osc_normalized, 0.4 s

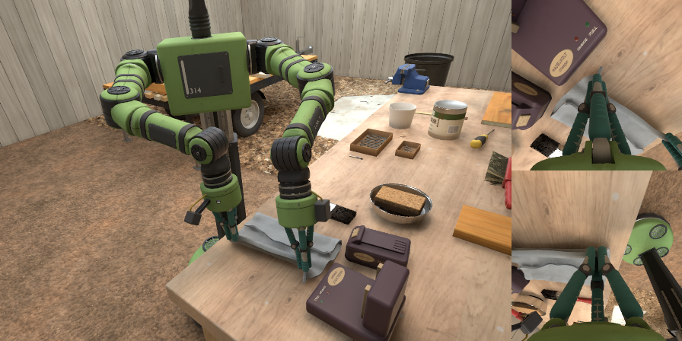R 570 34 43, 8 10 -99, -15 -98 -11, 6. L 690 177 46, 36 4 -93, 41 -90 12, 3. Camera 1127 65 529, -87 6 -50, 11 99 -8

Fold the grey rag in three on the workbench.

[-0.250, 0.200, 0.113, 0.000, 0.000, 0.000, 0.94, -0.266, 0.217, 0.114, 0.000, 0.000, 0.000, 0.94]
